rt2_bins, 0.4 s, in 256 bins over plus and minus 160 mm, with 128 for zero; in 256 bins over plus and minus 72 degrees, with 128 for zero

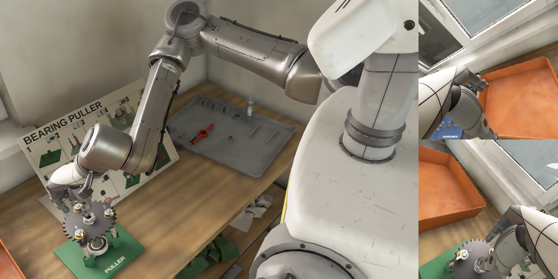R 601 37 194, 1 0 -100, 98 18 1, 19, tips 14 26 134, 16 75 136, 7 47 79, -11 43 71. L 596 375 342, 0 0 -100, -99 -11 0, 104, tips 9 10 133, 25 -112 135, 6 -113 135, -11 -113 131. Base. Camera 88 408 854, 33 -70 -63, -91 -42 0

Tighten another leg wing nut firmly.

0 148 107 121 128 128 154 209 128 128 128 128 128 128 128 128 129 128 128 128 128 128 128 128 128 128 0 128 128 128 128 128 128 128 128 128 128 128 128 128 128 128
